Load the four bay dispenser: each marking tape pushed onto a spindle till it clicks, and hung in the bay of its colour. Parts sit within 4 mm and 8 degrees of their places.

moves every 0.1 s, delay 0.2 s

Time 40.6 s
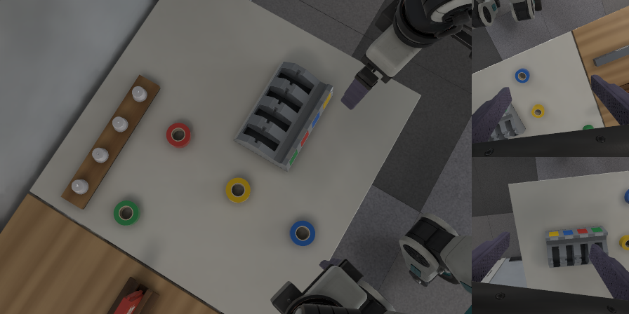C580 R557684316500600501428501430128e629634327 L519677227502600501429502429128e517598153

hold
B505500496
B518500487
B533499477
B545499469
R500502502 B549499466
L500500501 B544499468
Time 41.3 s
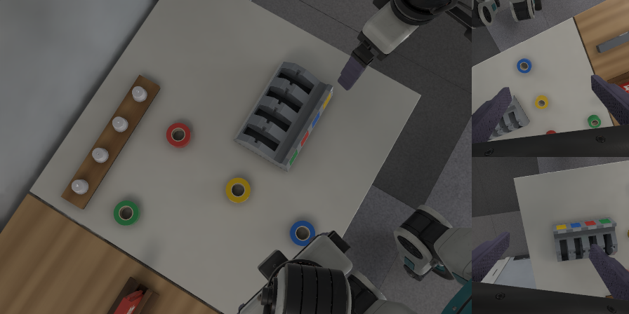C580 R556684330500600501424501435128e628634336 L512677243502600501425502434128e505598170

B533499476
B517499487
R500498498 L501499497
hold
hold
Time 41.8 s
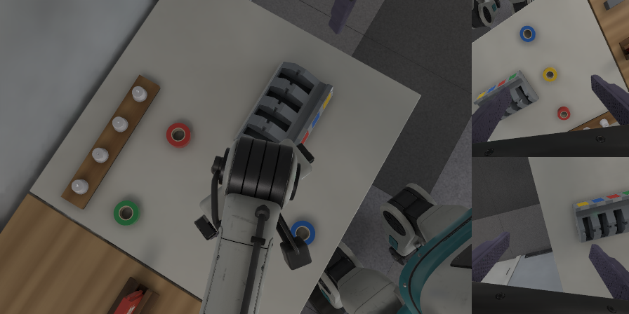C580 R555684347500600501419500441128e627634347 L505677264502600500420502440128e493598191

hold
hold
hold
R500500499500500500460 L500501499500499500460
R499503498499501501460 L499506498501494498460
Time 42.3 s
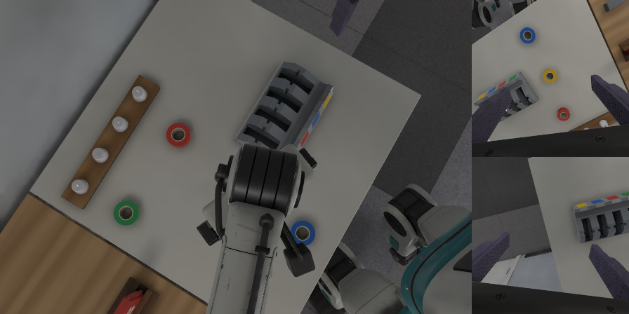C580 R555684346500600501420501441128e627634346 L505677262502600501420502440128e493598190

R498507495498502503460 L497512496503488496460
R498511492497502505500 L495520493504480494500
R498513490497503506460 L494525492505474492465
R497514490497503507460 L493527492506472491500
R497515490496503507460 L493527492506472491500
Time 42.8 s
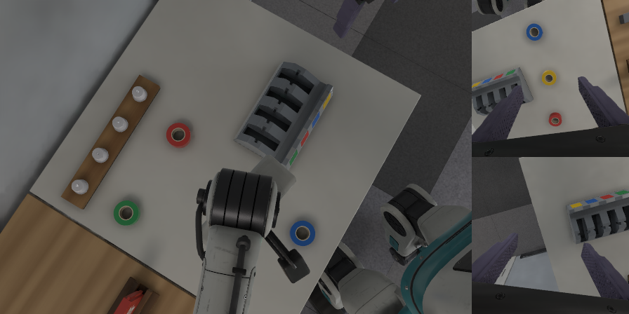C580 R555687343494600498418494443092e630636347 L504684260508599506437510423088e491602185

R497515490496504507475 L493527493505472491500
R497514490496504507500 L491527493505472492500
R497514490496503507500 L491527493506472492500e499553466
R497513490496503506500 L492526493506473492500e502573465
R497512491496503506500 L493524494504476492500e506585474
